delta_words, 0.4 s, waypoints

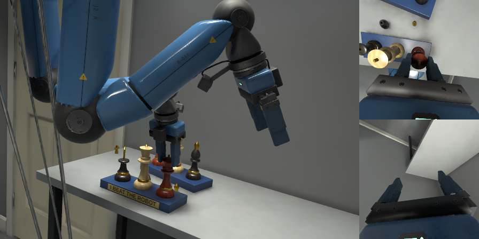R 192 140 691, 45 89 7, -10 -3 99, 94. L 0 326 1029, 13 97 20, 82 0 -57, 40. Base. Camera 467, 2 19 98, 99 -10 0

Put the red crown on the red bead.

R right 0 L right 0 tipaway 0 open 14 B500500500
